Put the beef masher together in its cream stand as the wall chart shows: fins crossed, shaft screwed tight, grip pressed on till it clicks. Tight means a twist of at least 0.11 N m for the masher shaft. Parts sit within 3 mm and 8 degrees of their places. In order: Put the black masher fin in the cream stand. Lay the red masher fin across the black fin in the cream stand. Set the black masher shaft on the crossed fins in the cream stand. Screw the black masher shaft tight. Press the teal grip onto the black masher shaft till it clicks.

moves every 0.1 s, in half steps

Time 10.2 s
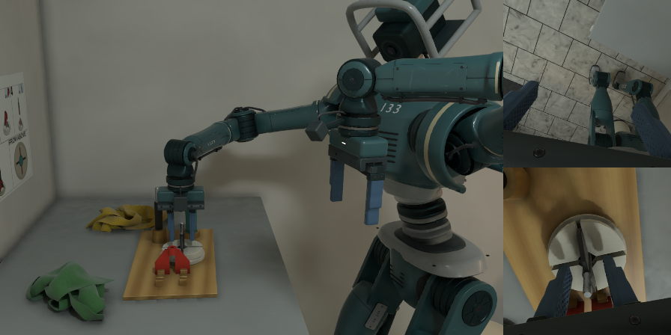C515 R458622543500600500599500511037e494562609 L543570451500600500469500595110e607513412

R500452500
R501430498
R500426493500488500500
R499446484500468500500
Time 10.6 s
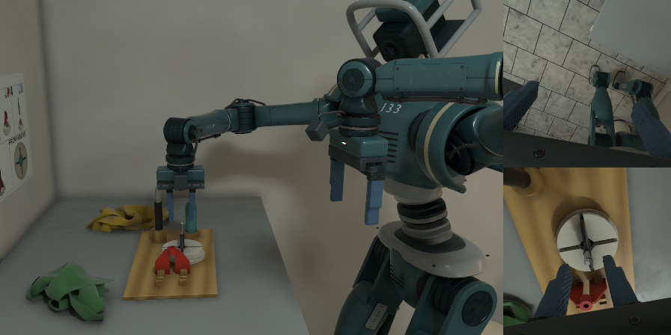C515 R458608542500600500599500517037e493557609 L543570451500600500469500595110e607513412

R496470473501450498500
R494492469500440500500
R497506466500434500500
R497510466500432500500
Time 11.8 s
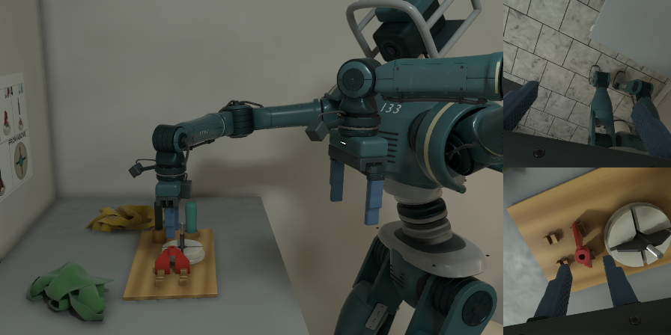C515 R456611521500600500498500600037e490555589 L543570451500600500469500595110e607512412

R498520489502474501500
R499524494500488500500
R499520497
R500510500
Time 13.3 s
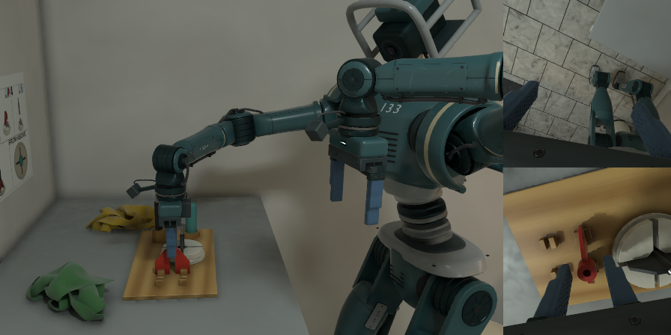C515 R456621520499600500488500599037e491560586 L543570451500600500469500595110e607513412

hold
hold
hold
hold
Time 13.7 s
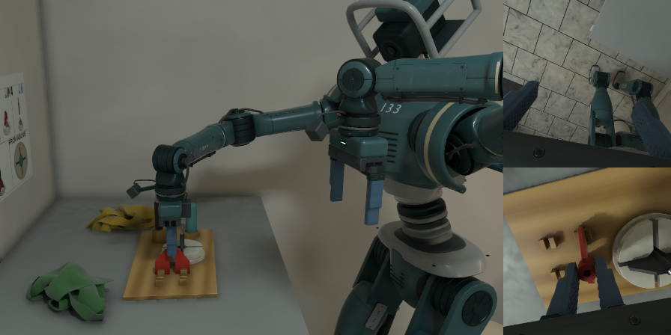C515 R456621520499600500488500599020e491560586 L543570451500600500469500595110e607513412

hold
hold
R500500500500500500490
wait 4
R500482500
R500462500
R502438504
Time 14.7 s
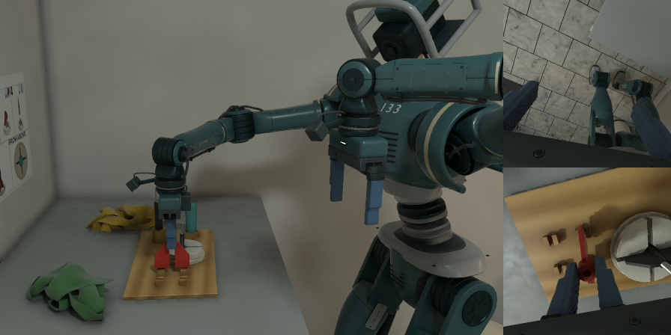C515 R456616520499600500489500599019e491558586 L543570451500600500469500595110e607513412

R505428513
R508438537
R514462561
R515486566
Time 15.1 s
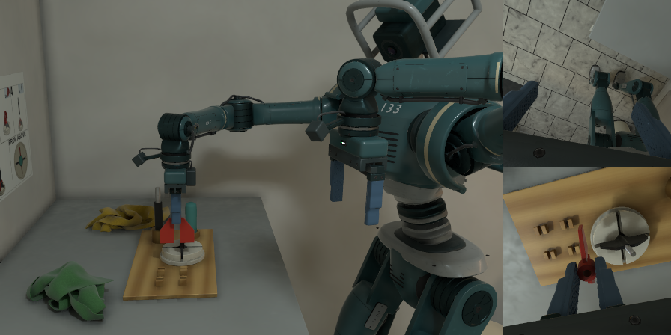C515 R458604529499600500488500599019e490553595 L543570451500600500469500595110e607513412

R511500558
R506512545
R500520536
R497520529
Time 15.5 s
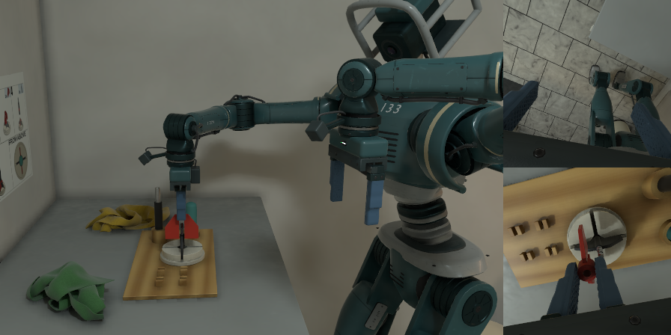C515 R459607539499600500489500599019e492554606 L543570451500600500469500595110e607513412

R497516522
R498510518
R499506516
hold
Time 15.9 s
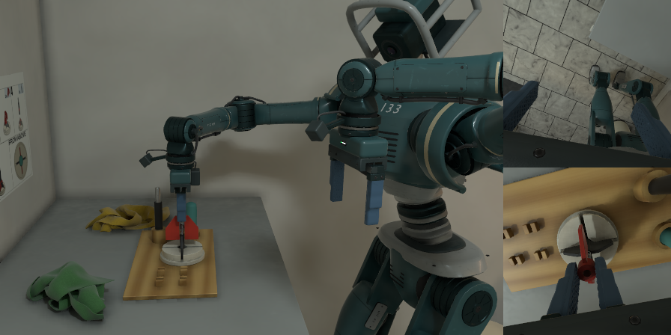C515 R458609543499600500489499599019e493555609 L543570451500600500469500595110e607513412

hold
hold
R500504500500502500500
R500510500
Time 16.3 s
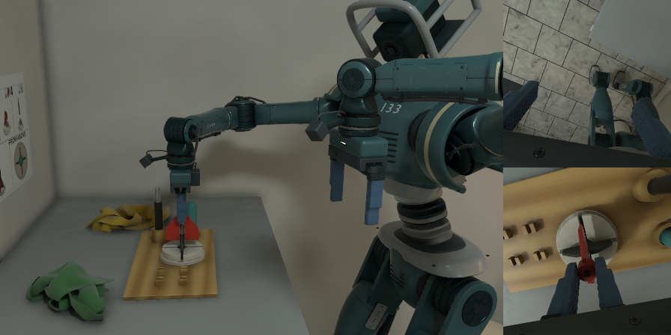C515 R458610543499600500489500599019e493555610 L543570451500600500469500595110e607513412

R500516500
R500520500
R500522500
R500522500
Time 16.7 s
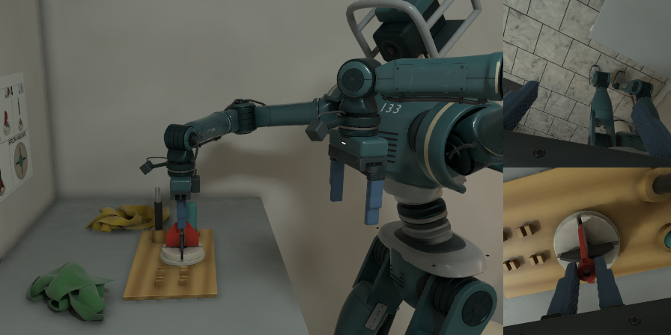C515 R458614543500600500489499599019e493557610 L543570451500600500469500595110e607513412

R500520500
R500518500
R500516500
R500512500
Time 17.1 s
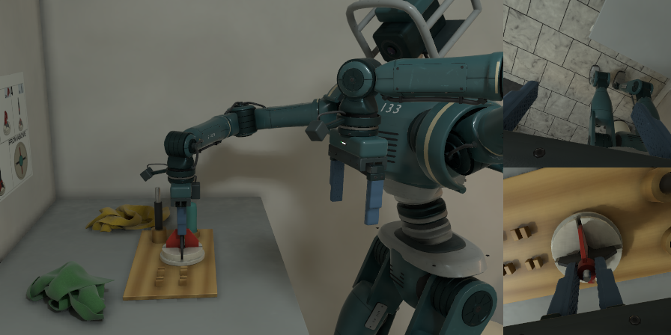C515 R458618543500600500489500599019e493558609 L543570451500600500469500595110e607513412

hold
hold
hold
R500502500500500500522
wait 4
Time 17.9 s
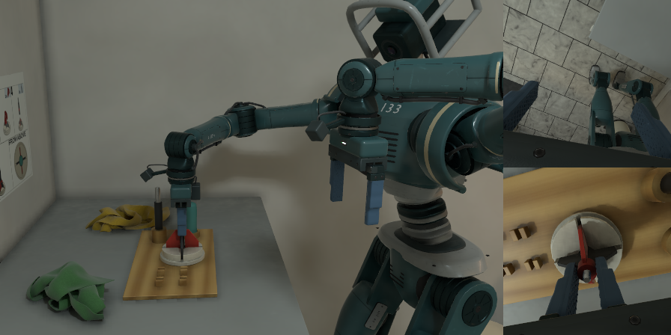C515 R458618543500600500489499599026e493559609 L543570451500600500469500595110e607513412

hold
hold
hold
R500492500
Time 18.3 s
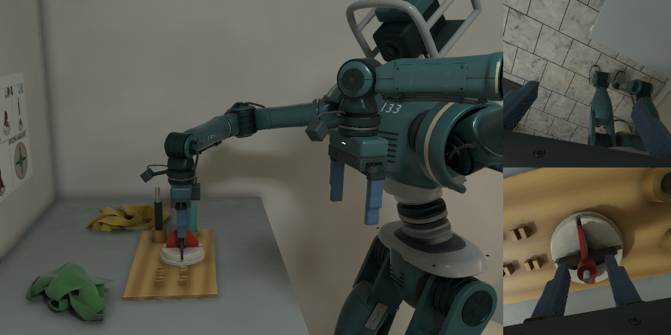C515 R458618543499600500489500599041e493559609 L543570451500600500469500595110e607513412

R498478499
R497456501
R499434502
R491424513500498500500
